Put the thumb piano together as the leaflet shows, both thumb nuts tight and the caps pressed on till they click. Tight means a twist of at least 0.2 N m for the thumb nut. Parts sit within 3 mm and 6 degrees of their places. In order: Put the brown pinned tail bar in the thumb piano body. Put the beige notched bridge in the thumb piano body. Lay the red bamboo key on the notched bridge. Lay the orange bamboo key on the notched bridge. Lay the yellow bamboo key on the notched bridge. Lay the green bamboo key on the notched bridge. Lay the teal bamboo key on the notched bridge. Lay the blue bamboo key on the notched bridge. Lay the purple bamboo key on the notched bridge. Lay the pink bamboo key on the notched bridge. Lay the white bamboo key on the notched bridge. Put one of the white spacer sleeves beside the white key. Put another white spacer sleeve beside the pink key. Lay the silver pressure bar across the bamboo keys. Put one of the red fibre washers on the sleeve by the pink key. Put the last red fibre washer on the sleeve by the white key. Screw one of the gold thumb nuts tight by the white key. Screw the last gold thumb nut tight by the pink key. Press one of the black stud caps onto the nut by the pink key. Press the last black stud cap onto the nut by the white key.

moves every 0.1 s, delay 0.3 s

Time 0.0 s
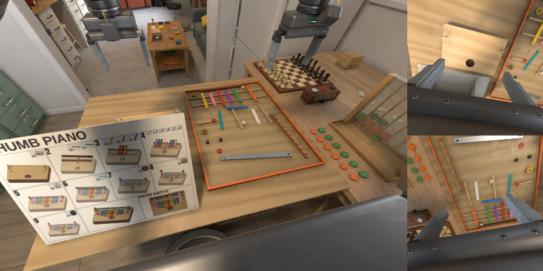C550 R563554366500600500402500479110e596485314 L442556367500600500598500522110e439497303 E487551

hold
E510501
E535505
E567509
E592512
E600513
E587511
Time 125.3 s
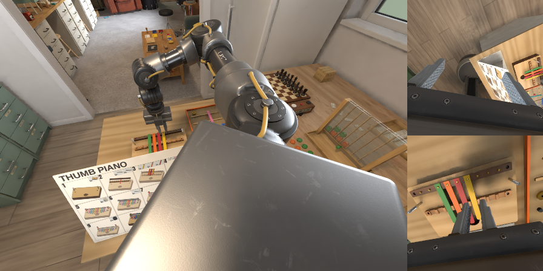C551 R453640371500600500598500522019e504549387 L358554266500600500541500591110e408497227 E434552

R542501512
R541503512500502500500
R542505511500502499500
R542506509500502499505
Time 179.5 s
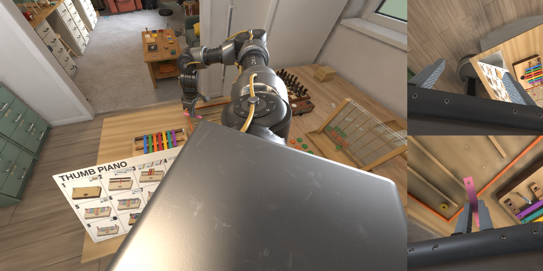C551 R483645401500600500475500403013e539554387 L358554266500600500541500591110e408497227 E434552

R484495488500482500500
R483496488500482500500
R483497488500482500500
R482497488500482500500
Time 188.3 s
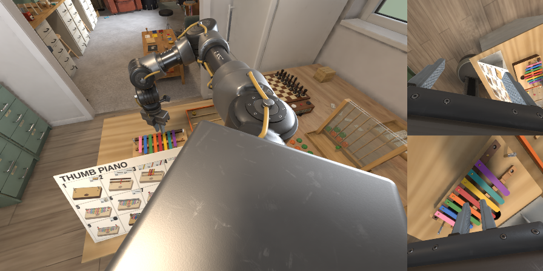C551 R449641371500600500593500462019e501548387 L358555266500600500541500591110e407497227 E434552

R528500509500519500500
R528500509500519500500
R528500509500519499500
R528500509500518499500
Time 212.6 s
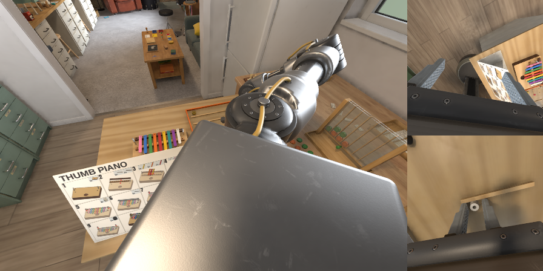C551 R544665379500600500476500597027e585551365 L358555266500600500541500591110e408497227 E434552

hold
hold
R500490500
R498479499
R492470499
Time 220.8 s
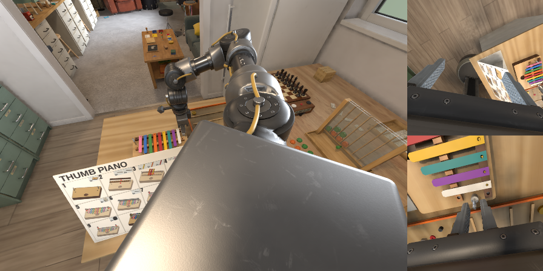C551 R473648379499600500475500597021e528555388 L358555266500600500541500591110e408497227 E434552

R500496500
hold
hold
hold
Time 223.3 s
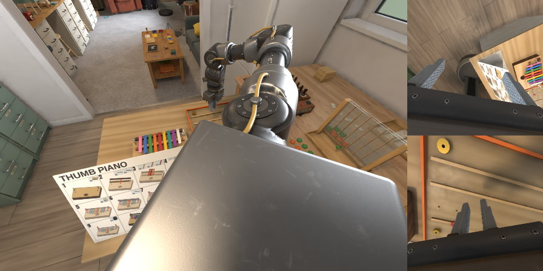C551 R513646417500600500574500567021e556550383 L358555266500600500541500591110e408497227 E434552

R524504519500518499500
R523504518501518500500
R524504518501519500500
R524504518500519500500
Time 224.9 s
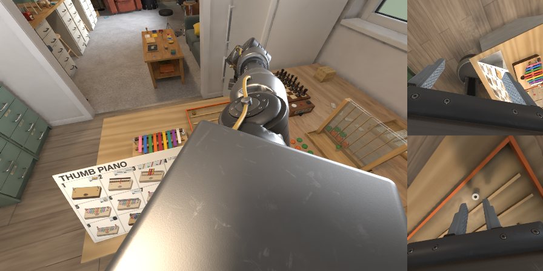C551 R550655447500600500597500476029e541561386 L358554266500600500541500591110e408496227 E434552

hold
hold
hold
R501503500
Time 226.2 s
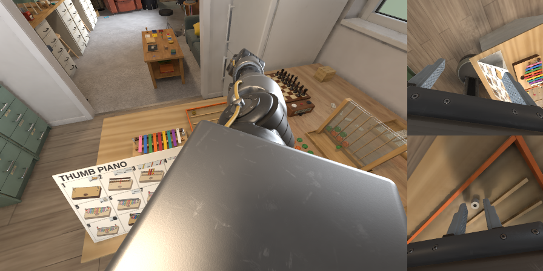C551 R551663447500600500597500475027e537570385 L358554266500600500541500591110e408496227 E434552

hold
R500500499500500500473
hold
hold
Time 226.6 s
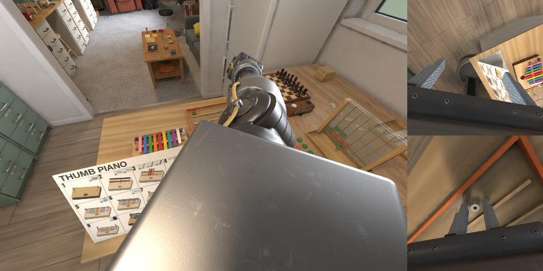C551 R551665448500600500597500475027e537571385 L358554266500600500541500591110e408496227 E434552

R500499500
hold
hold
hold
R500489499
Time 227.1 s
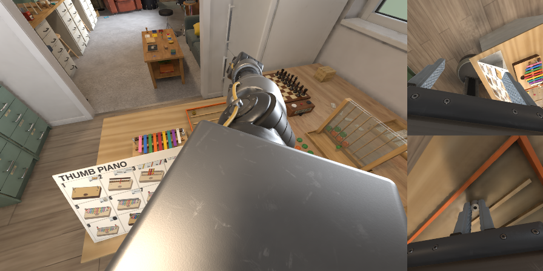C551 R551665447500600500597500475015e537571385 L358554266500600500541500591110e408496227 E434552

R499478498
R494469493501502500500
R485468487500504500500
R474473480499506500500
R465483477499507500500
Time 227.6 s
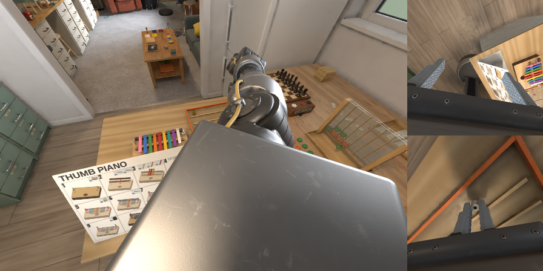C551 R551660447500600500597500475015e539566385 L358554266500600500541500591110e408496227 E434552

R461489476499508500500
R461492475499509500500
R462493475500509500500
R462493475500509500500
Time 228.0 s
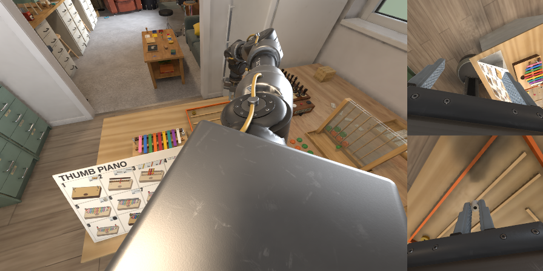C551 R541650441500600501594500467015e550553385 L358554266500600500541500591110e408497227 E434552

R461493475499509501500
R460493475499509501500
R460493475500509500500
R461493475500509500500
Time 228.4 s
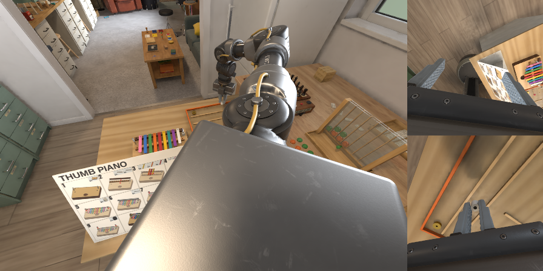C551 R525647430501600501589500455015e554551383 L358554266500600500541500591110e408497227 E434552

R462493474499509500500
R462493474499509500500
R461493474500508500500
R460493475500509500500
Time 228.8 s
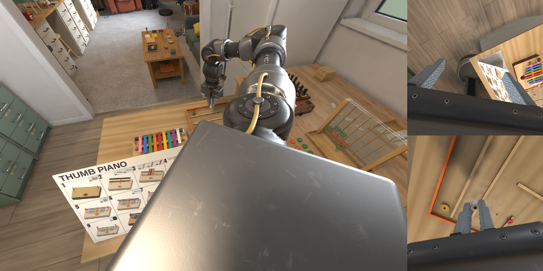C551 R509644420501600501583500444015e551550384 L358554266500600500541500591110e408496227 E434552

R461493476500509500500e475498506
R462493476499509500500e474497505
R463493476499508500500e473498505
R462494476500508500500
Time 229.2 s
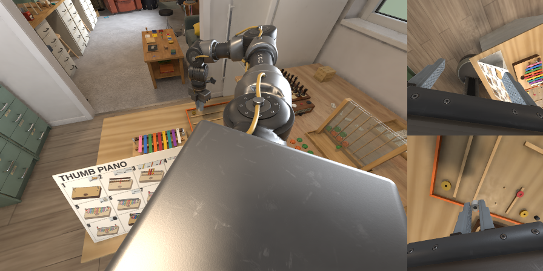C551 R492641409501600501575500434015e544551386 L358554266500600500541500591110e408496227 E434552

R461494477500509500500
R460496476500509500500e463495503
R459498476500509500500e460490501
R460499478500508500500e460492499
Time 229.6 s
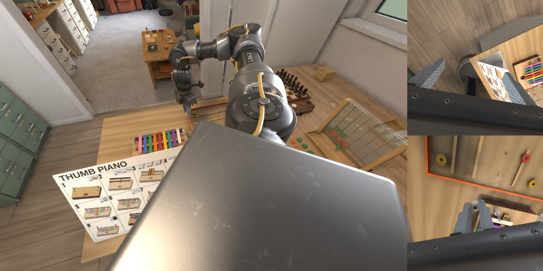C551 R476638399501600500566500425015e532550388 L358554266500600500541500591110e408497227 E434552

R460499477499508500500e459493497
R460499477500508501500e459491495
R458499476500509501500e456488492 Le500499499
R459500475500509500500e455492490
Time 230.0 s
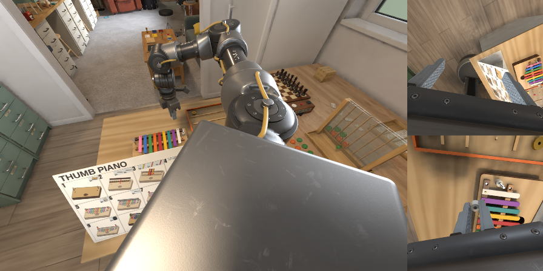C551 R460637390501600500556500417015e516548389 L358554266500600500541500591110e408497227 E434552

R459499476500508500500e457497488
R459498476500508500500
R460499477500508501500
R461498478500508501500
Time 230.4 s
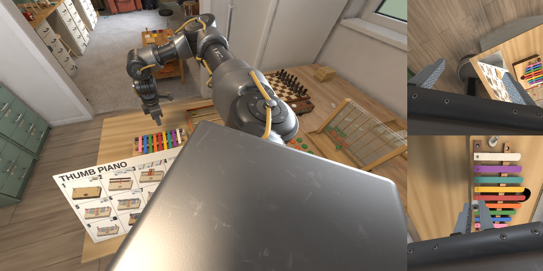C551 R442637380501600500545500410015e497545386 L358555266500600500541500591110e408497227 E434552

R464499479500508500500e464499482
R468499481500507500500e466493481
R475499486500505501500e475494484
R483499491500504501500
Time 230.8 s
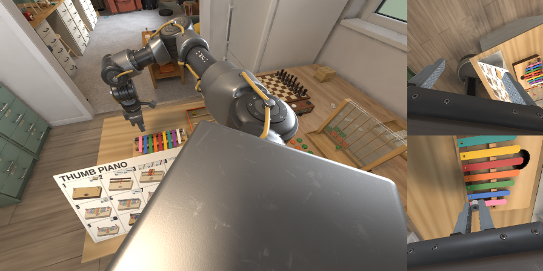C551 R426637370500600500534500406015e481545380 L358555266500600500541500591110e408497226 E434552

R493501495
hold
hold
hold
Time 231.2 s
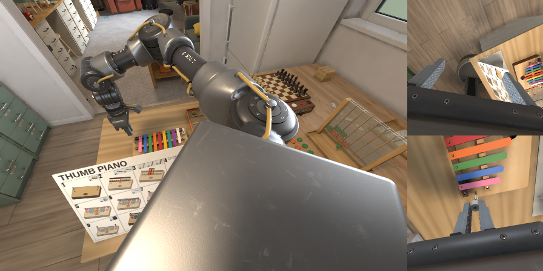C551 R415636364500600500526500403015e470542373 L358554266500600500541500591110e409496227 E434552

hold
R500504499
R501509499
R501511500
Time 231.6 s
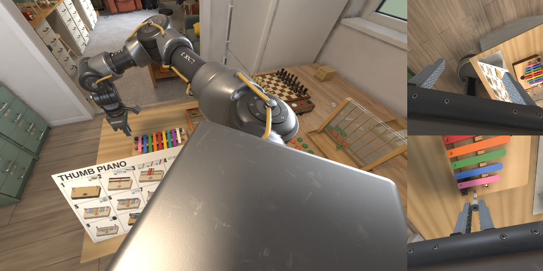C551 R414636364500600500525500403015e469542373 L358553266500600500541500591110e408496227 E434552

R501511500
R500509500
R500506500
hold
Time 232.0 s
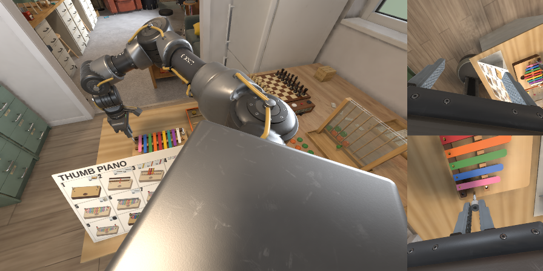C551 R414638363500600500525500403015e469544373 L358553266500600500541500591110e409496227 E434552

hold
R500500500
hold
hold
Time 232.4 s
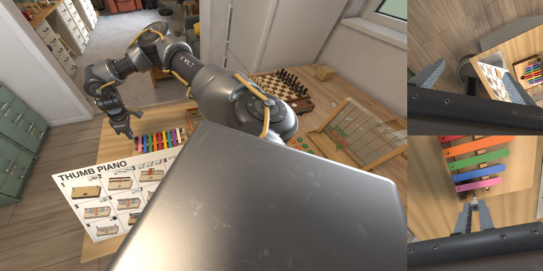C551 R414642364500600500525500403015e469546373 L358553266500600500541500591110e409496227 E434552

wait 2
R500500500
R500501501
R500502501
R500503500
R500503499
R500503500
R500502500
R500502500
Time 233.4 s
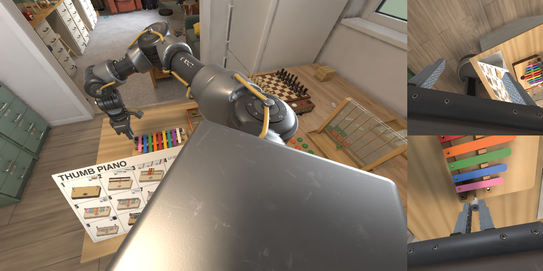C551 R414642364500600500525500403015e468547373 L358553266500600500541500591110e409496227 E434552

R500502500
R500502500
hold
R500501499
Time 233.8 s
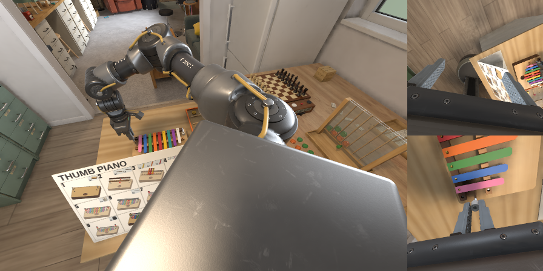C551 R414643364500600500525500403015e468547373 L358553266500600500541500591110e409496227 E434552

hold
hold
hold
R500502500
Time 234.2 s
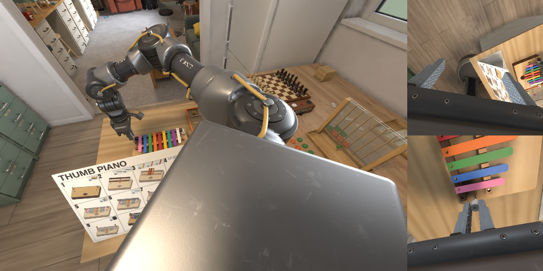C551 R414644364500600500525500403015e468548372 L358553266500600500541500591110e409496227 E434552

R500505500
R500509500
R500511500
R500512500
R500512500
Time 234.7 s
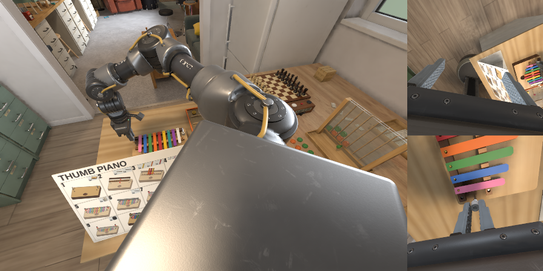C551 R414645364500600500525500403015e468549372 L358553266500600500541500591110e409496227 E434552

R500512500
R500510500
R500507500
R501505500
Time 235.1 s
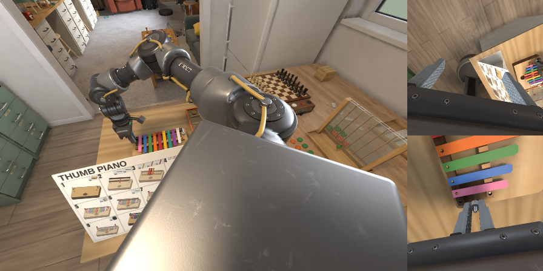C551 R414650364500600500525500403015e467552372 L358553266500600500541500591110e409496227 E434552

hold
hold
hold
R500500499500500499514
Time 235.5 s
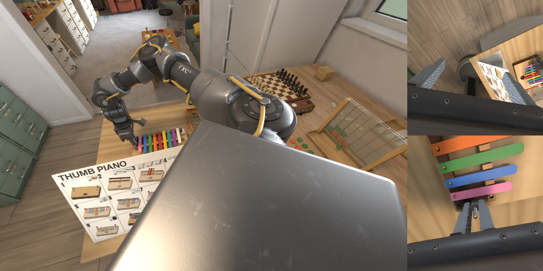C551 R414654364500600500525500403015e467554371 L358553266500600500541500591110e409496227 E434552

R500500499500500499506
hold
hold
hold
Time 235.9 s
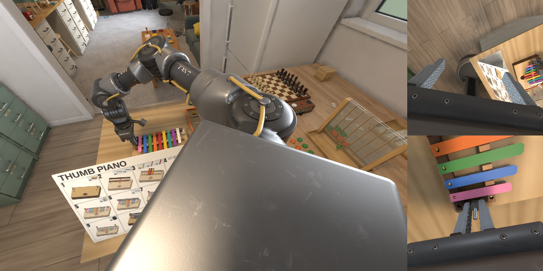C551 R414654364501600500525500403016e466554371 L358553266500600500541500591110e408496227 E434552

hold
R500490501
R500481501
R500475500e503482503
R500476499e501482502
R500481499
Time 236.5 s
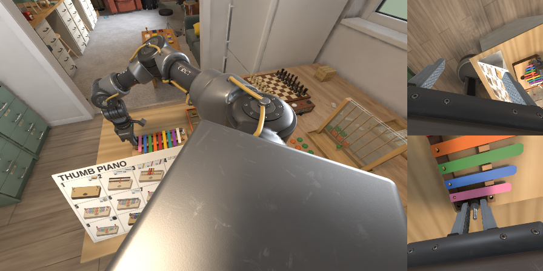C551 R414653364501600500525500403021e467554371 L358554266500600500541500591110e409496227 E434552

R500487499
R500493500
hold
hold
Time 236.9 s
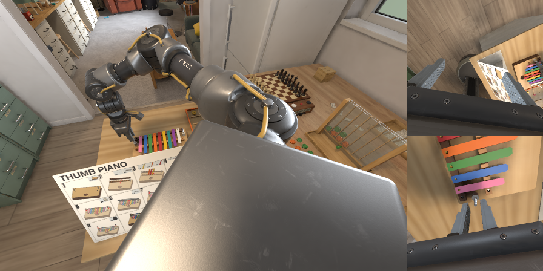C551 R414644364501600500525500403021e468548372 L357554266500600500541500591110e408496227 E434552

hold
hold
hold
R500498500 L500497500
R500491500e500491500 L500491500e500492500
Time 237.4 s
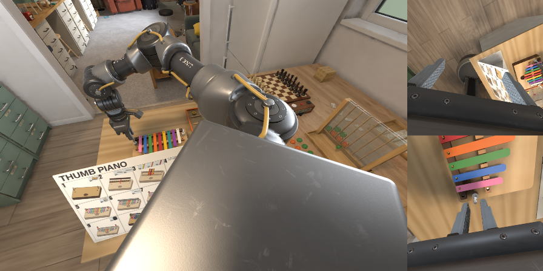C551 R414642364501600500525500403021e468547372 L358554266500600500541500591110e408496227 E434552

R500484500e500483500 L501484500e499484500
R500481499e500480500 L500481499e498481499
R500485499e500485500 L500485499e499485500
R500492500
hold
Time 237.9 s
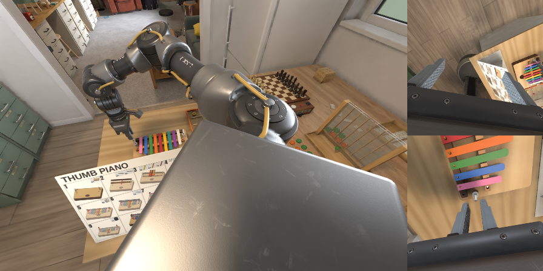C551 R414642364501600500525500403021e468546372 L358554266500600500541500591110e408496227 E434552

hold
hold
hold
R510500500
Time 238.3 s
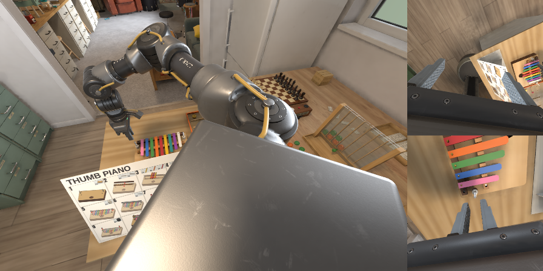C551 R414642364501600500525500403021e468547372 L357555266500600500541500591110e408497227 E434552

R521501501500501500505
R533502503
R541502503500501501504 L501499501
R545502503500501500500
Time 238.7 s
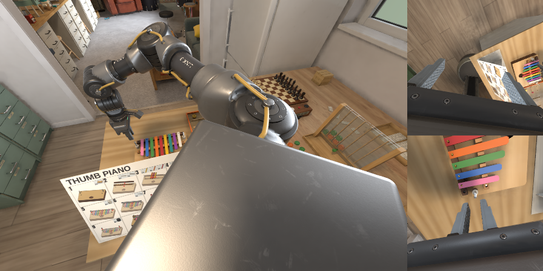C551 R415642364501600500525500403021e469547373 L358554266500600500541500591110e408497227 E434552

R545503503500501500500
R543503504500501500500e537499514
R544502505
R543501505500501500506
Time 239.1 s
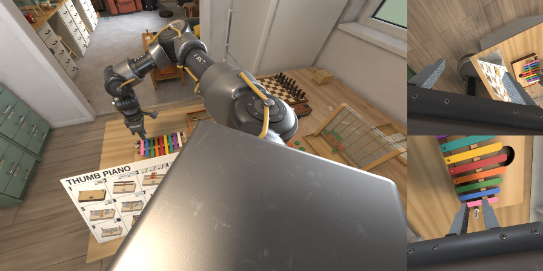C551 R431643365500600500524500403026e483547381 L358554266500600500541500591110e408497227 E434552

R544503504500501499504
R545503503499502499500
R546503503
R545502503500501500500
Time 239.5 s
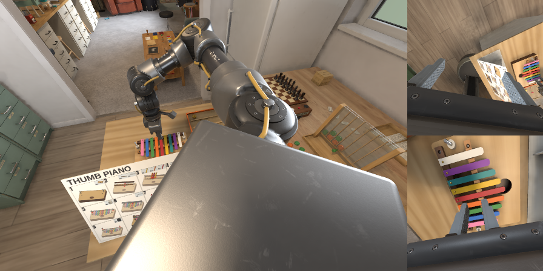C551 R447645367500600501523501403025e500548386 L358555266500600500541500591110e408497227 E434552

R545502502500501500500
R545502501500501500500
R546503501500501500504
R544505500500501500500
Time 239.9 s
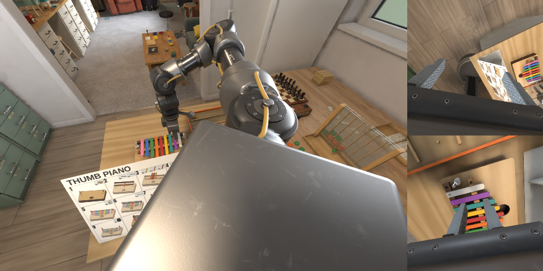C551 R468646368500600500521500402031e518549389 L358555266500600500541500591110e408497227 E434552

R543508497500502500500
R542510492
R542512489500502499500
R541513486
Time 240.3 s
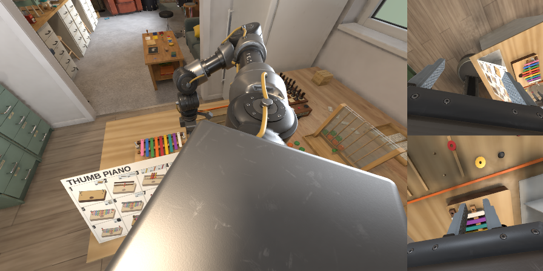C551 R487647369500600500519500402033e537551388 L358555266500600500541500591110e408497227 E434552

R541514484500502500500
R540514484
R539513483500502500504e533499486
R538512479e527497487
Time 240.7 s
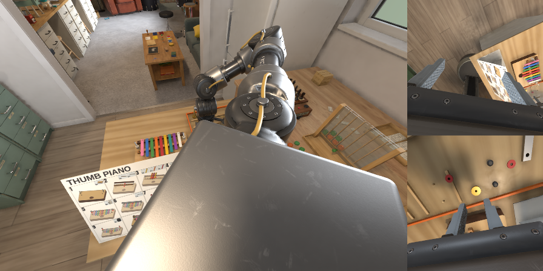C551 R504652365501600500516500401033e553552384 L358555266500600500541500591110e408497227 E434552

R535512475500502500500e519495490
R531511470e509493496
R526510466e501496499
R520507466500501500500e495498503
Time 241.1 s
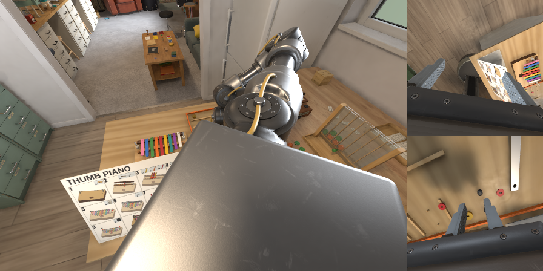C551 R521658357500600500514500401035e566551378 L358555266500600500541500591110e408497227 E434552

R516505469500502500503e491501505 Le501501500
R511504476e491503505
R509503482e494505503
R504501491e496502502
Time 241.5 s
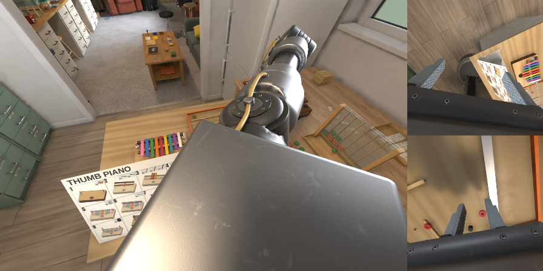C551 R532663344501600501512501401037e567550378 L358555266500600500541500591110e407497226 E434552

Re499500501
hold
hold
hold
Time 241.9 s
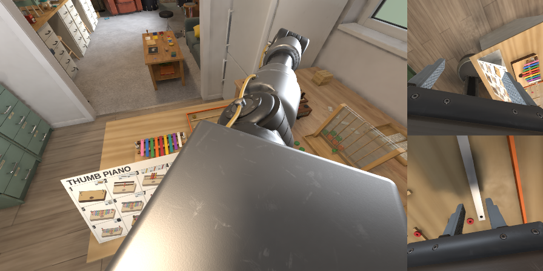C551 R536664337501600501511501401040e563551379 L358555266500600500541500591110e408497227 E434552

hold
R506501500500500500503
R514503500500500500497e504494498 Le501500500
R522504501e506491498
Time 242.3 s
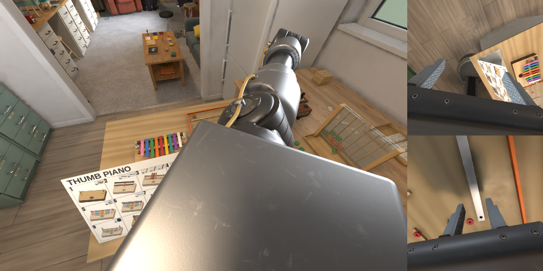C551 R536664337501600501511500401040e564551379 L358555266500600500541500591110e407497227 E434552

R527504502499501500493e504491498 Le501499500
R528506502e501494499
R526509501500500501500e498502501 Le501502501
R517514502e494511503
